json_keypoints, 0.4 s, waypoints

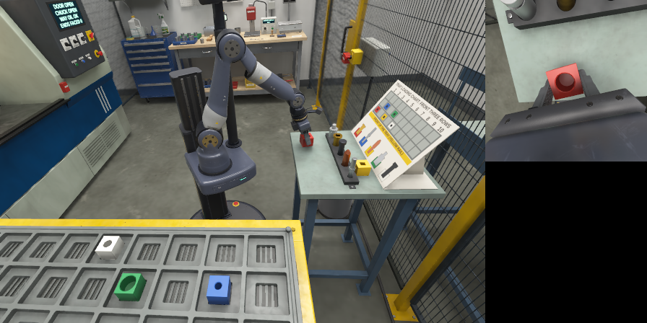R 194 425 46, 10 29 -95, 94 -34 -1, 50. Base. Camera 945 -230 678, -73 31 -61, 44 89 -8
{"arm": {"points": [182.4, 390.5, 160.2, 161.3, 437.2, 46.2, 227.0, 413.4, 45.7]}, "base": [0.0, 0.0, 0.000]}

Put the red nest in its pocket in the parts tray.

{"arm": {"points": [204.6, 367.7, 235.4, 188.6, 412.8, 121.4, 244.7, 391.9, 121.0]}, "base": [0.1, -0.1, 0.000]}
